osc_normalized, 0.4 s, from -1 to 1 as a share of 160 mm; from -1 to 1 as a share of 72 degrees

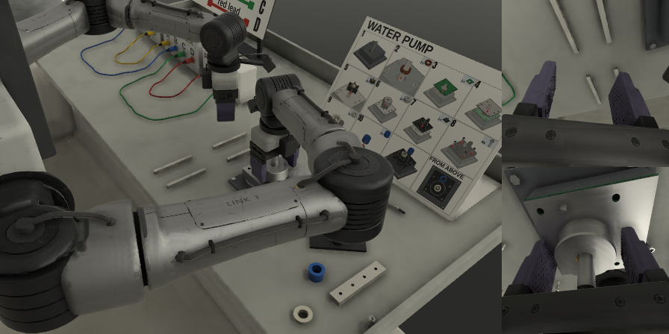R 530 -32 65, 0 0 -100, 100 1 0, 73. L 520 139 126, 0 1 -100, -50 -87 0, 61. Base. Camera 31 -610 687, 47 62 -64, 80 -59 1

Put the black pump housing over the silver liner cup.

[0.025, -0.116, 0.272, -0.003, 0.002, -0.021, -0.87, 0.000, 0.000, 0.000, 0.000, 0.000, 0.000, -0.29, 0.000, 0.000, 0.000]
